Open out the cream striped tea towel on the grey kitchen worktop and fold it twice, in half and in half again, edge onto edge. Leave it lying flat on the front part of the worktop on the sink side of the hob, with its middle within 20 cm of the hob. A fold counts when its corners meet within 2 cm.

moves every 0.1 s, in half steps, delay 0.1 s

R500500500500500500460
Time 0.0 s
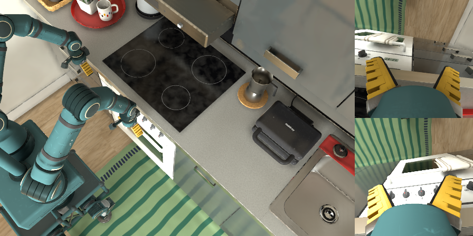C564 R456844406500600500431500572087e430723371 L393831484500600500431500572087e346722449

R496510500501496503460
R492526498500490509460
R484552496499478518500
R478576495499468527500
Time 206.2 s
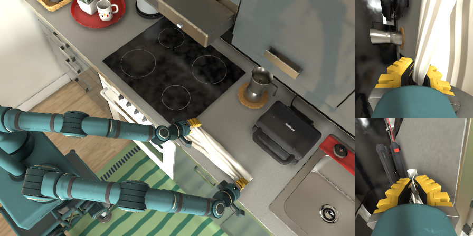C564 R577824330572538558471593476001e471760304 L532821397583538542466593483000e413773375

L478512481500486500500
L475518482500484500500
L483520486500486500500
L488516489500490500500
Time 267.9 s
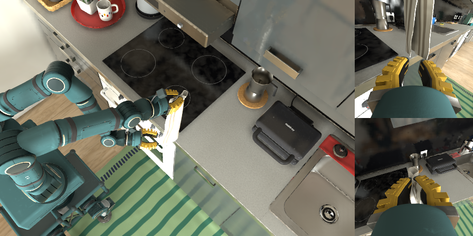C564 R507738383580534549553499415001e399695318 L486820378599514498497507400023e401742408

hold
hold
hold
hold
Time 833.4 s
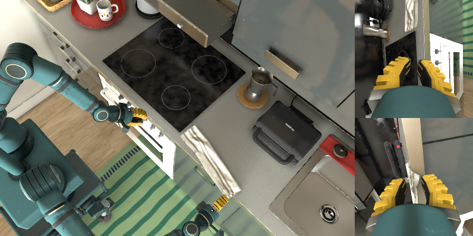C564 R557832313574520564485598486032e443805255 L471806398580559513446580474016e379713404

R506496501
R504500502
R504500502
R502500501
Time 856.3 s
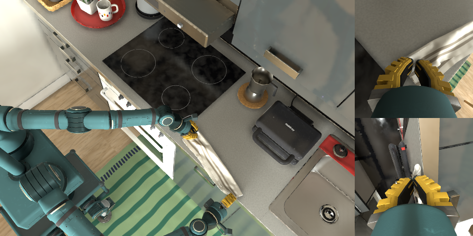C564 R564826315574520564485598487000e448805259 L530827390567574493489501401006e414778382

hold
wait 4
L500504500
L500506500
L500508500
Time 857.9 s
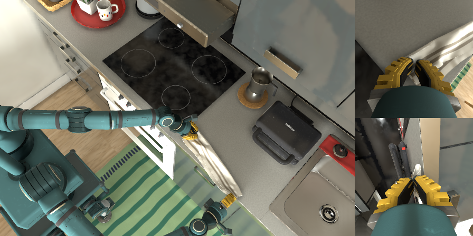C564 R564826315574520564486598487000e448805259 L530828390568573493489500401006e414779383

hold
hold
hold
hold
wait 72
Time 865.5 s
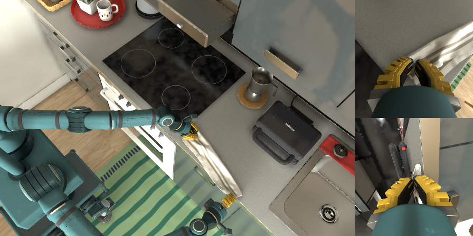C564 R564826315574520564485598487000e448805259 L530828390568573493489500401006e414779383

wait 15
R500504500 L500502500
R501510498
R501514498 L500504500
R501512498e502500501
hold
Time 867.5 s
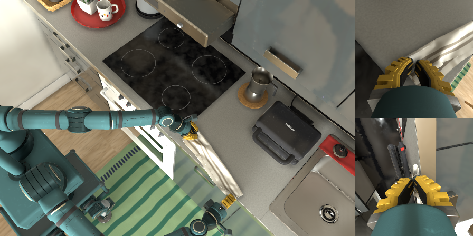C564 R564828315574520564485598487000e448806260 L530829390568573493489500401006e414779383

hold
L500504500
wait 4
R501502498
R502502496
R504502493
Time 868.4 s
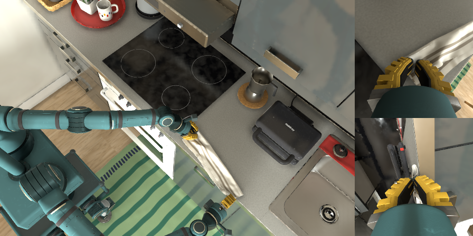C564 R564829314574520564485598487000e448805260 L530829390568573493489500401006e414779383

R504502493
R504502493
R506502494
R506500494
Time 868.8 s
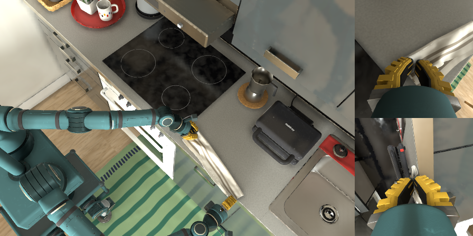C564 R565829313574520564485598487000e448806260 L530829390568573493489500401006e414779383

R506502494
R504500493
hold
R500500500
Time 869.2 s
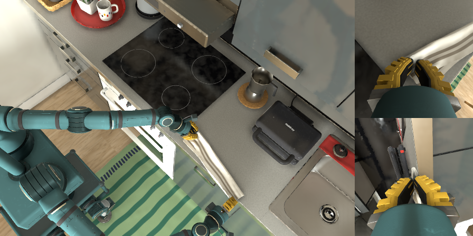C564 R566829312574520564485598487000e448806261 L530829390568573493489500401006e414779383

hold
hold
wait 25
R502500496
R504500493e502492501 L500506500
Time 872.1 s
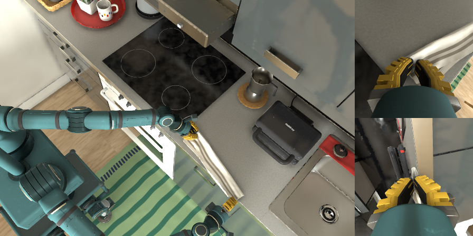C564 R566829312574520564485598487000e448806261 L530829390568573493489500401006e414779383

R505500491
R505500491
hold
hold
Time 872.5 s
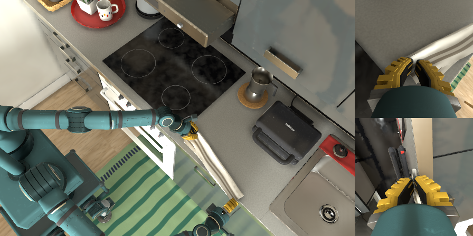C564 R566829310574520564486598487000e449805261 L530829390568573493489500401006e414779383

hold
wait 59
R496500495
R492500494
hold
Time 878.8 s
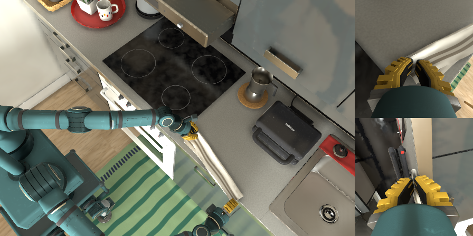C564 R566829310574520564485598487000e449805261 L530829390568573492489500401006e414779383

R499502497
R501502498
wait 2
R501500498
hold
R501500498500500500516
hold
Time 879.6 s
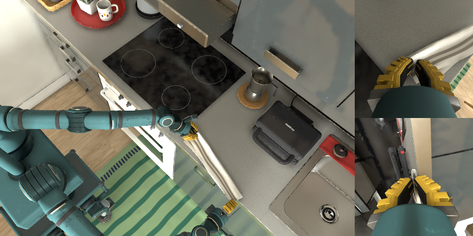C564 R565829309574520564486598487000e448805260 L530829390568573492489500401007e414779383

hold
hold
hold
hold
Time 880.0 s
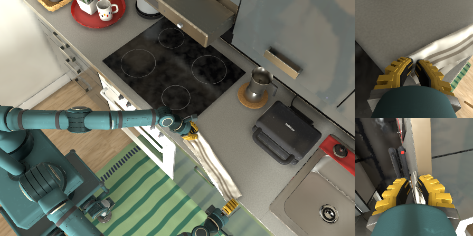C564 R565829309574520564486598487018e448805260 L530829390568573492489500401006e414779383

hold
hold
R493502496500500500512
R487506491
R482508483
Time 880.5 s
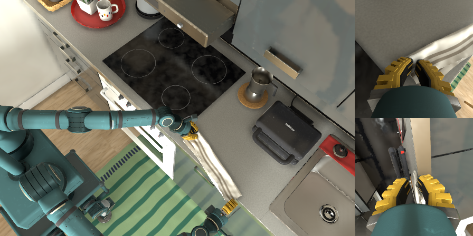C564 R564829308574520564486598487018e447805259 L530829390568573492489500401006e414779383

R479508484e481498481
R479508484e481494481
R484506487
R490504493
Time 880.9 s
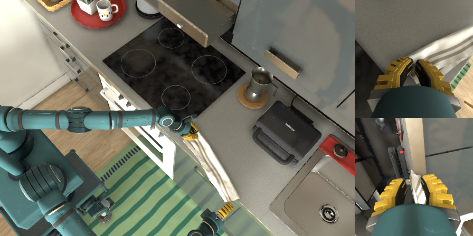C564 R560831305574520564486598487031e444805256 L530829390568573492489500401006e414779383

R496502498
hold
hold
hold
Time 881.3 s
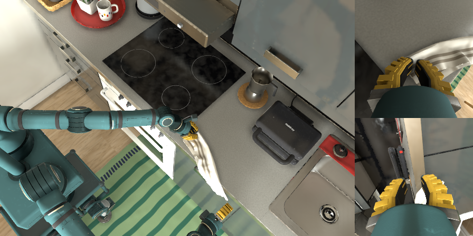C564 R560831305574519564486598487031e442805255 L530829390568573492489500401006e414779383

hold
hold
hold
hold
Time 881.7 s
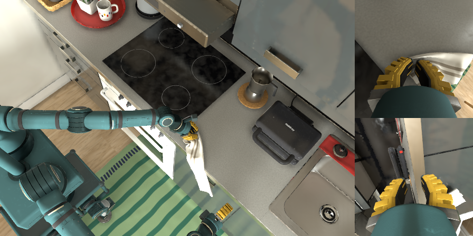C564 R560831305574519564486598487031e442805255 L530829390568573492489500401006e414779383

hold
hold
hold
hold
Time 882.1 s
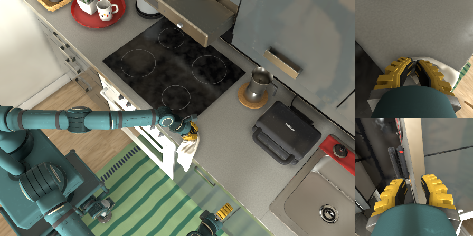C564 R560831305574519564486598487031e442805255 L530829390568573492489500401006e414779383

hold
hold
hold
hold
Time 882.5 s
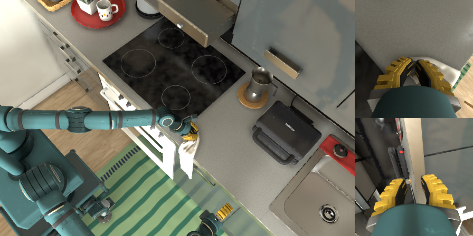C564 R560831305574519564486598487031e442805255 L530829390568573492489500401006e414779383

hold
hold
hold
hold
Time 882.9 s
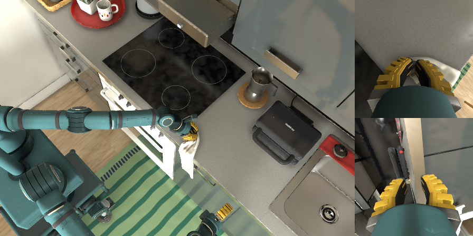C564 R560831305574519564486598487031e442805255 L530829390568573492489500401006e414779383

hold
hold
hold
hold
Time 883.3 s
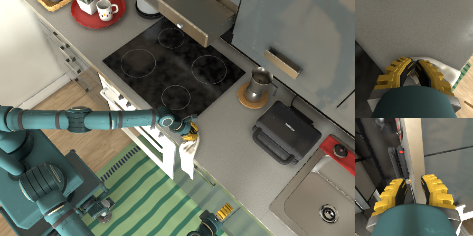C564 R560831305574519564486598487031e442805255 L530829390568573492489500401006e414779383

hold
hold
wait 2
R501508494494502499505
R503520486486506497500 L499508502
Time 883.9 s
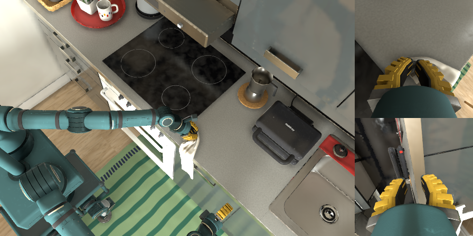C564 R560831305574520564486598487031e442805255 L530829390568573492489500401006e414779383

R506534476473510495500e493500496 L499510502
R507544470463512494500e493500496
R507546465457514488500e496494495 L502512501
R508540464455514483500
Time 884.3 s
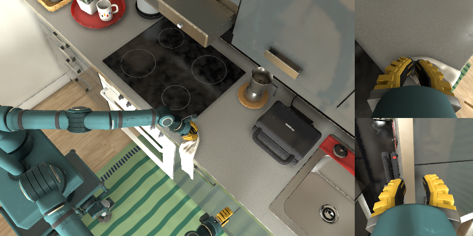C564 R561838299579529554488594467038e442805254 L530829390568573492489500401006e414779383

R507532465455512478500 L499512502
R506522472457510475500
R506512480463506476500
R504504493480502487500
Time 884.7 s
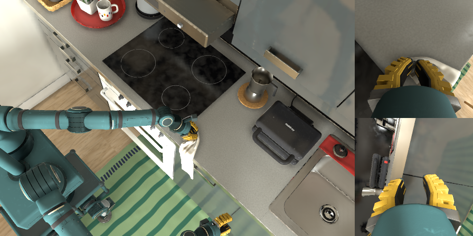C564 R562844293588529538500581441038e441805253 L530829390568573492489500401006e414779383

hold
hold
hold
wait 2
R502502501
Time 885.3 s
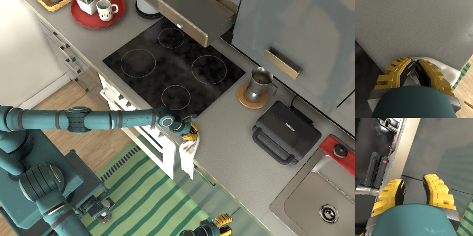C564 R562844293589527536502577436038e441806254 L530829390568573492489500401006e414779383

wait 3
R501502498495502497500
R500502496490502493500
R502504492483502486500e498502499
R503504490475500482500
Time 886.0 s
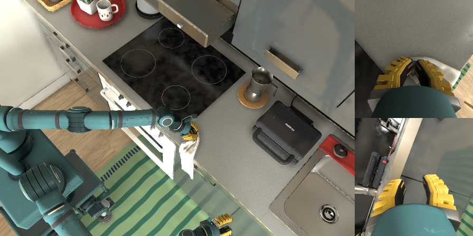C564 R562844292590526534504574433038e441806253 L530829390568573492489500401006e414779383

R503500495471498478500e502498501
R500498500473498474500e502500501
R498494508476494473500e502500501
R496492516476490473500e504496502
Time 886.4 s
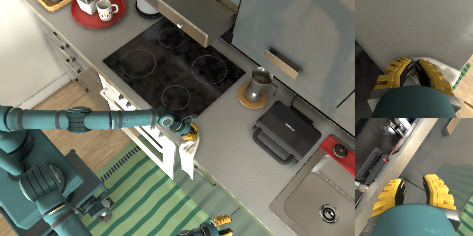C564 R562844291594517531516558420038e441806254 L530829390568573492489500401006e414779383

R494490524477486472500e512482504
R489490533478482473500e513476505
R485492537482480474500e519470508
R482494542483478477500e524466511
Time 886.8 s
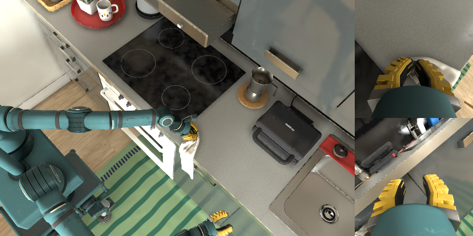C564 R560842296592504539535540415038e442804254 L530829390568573492489500401006e414779383

R479498548485474478500e525474513
R475502550484470480500
R473506551484468483500
R470510552485468485500
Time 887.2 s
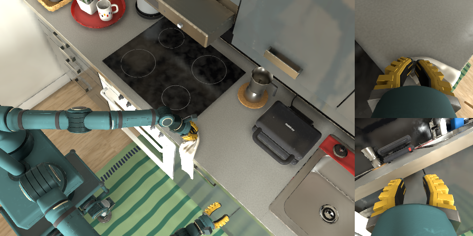C564 R555841306583496556556523420038e447799256 L530829390568573492489500401006e414779383

R467514553486466488500
R464520554485466490500
R461522552484464491500
R460526549485464494500e524486522
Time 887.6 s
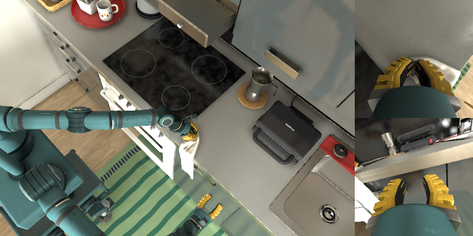C564 R548844317567496574574510434038e450797259 L530829390568573492489500401006e414779383

R457528545486464497500e525480525
R457534543485464499500e522490523
R456534535484464500500e514500517
R454540530483464502500e510504515
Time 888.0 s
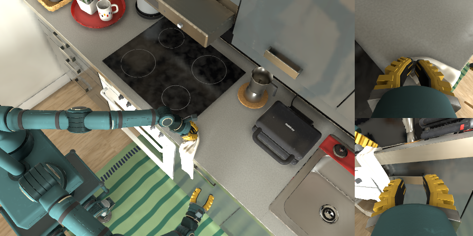C564 R539850326546503589589502454038e454794264 L530829390568573492489500401006e414779383

R454540527482466504500e509506512
R457538525484470505500e509506512
R466528520489476503500e508506511
R479518514492482502500e508502511
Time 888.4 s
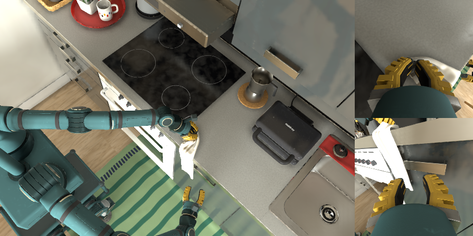C564 R530858331525515596597500475038e456795266 L530829390568573492489500401006e414779383

R490510506e503504504
hold
hold
hold
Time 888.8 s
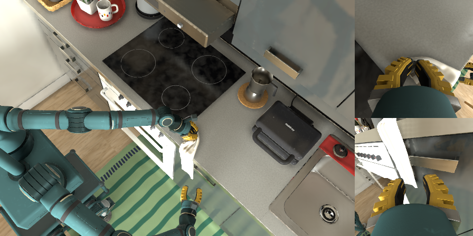C564 R527860332519517597598500481038e457796267 L530829390568573492489500401006e414779383

R502512505497500501500
R503524511495500502500
R504542518490500501500
R506554523487500502500
R506562526485500503500
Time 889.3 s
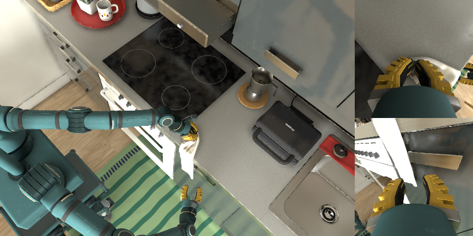C564 R528864334519521596598500481038e458798269 L530829390568573492489500401006e414779383

R508562527485500503500
R506556526486500501500e509534525
R505550528487500502500
R506532526
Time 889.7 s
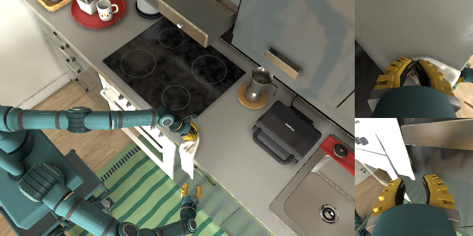C564 R529876340518531593598500481038e461804275 L530829390568573492489500401006e414779383

R505516528
R505508525
R506504523
R506504523
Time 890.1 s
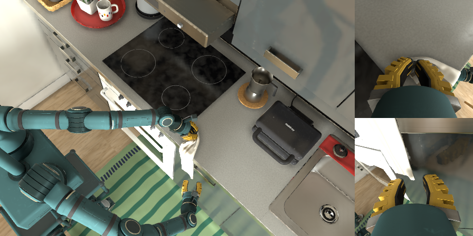C564 R530881345518534592598500481038e462808279 L530829390568573492489500401006e414779383

R506504523
R504502518
R504502514
hold
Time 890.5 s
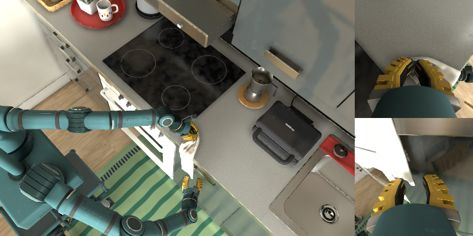C564 R531881349518534592598500481038e463809282 L530829390568573492489500401006e414779383

hold
R500500500
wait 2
R497502505499498502500
R493502510499494502500
